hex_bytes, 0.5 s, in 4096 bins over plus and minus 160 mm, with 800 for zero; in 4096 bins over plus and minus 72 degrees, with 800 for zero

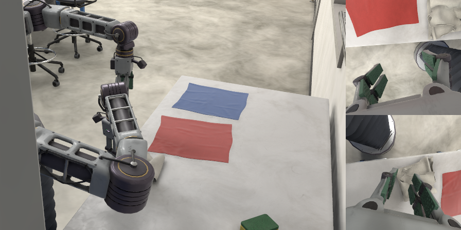R -134 799 1260, 5 99 15, 63 -15 76, 39. L -147 702 1532, -1 100 0, -7 0 -100, 95. Camera 889, 2 46 89, 100 -5 0

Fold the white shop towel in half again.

8B796575F85B77BCD89737FB7FE7FF800800800272
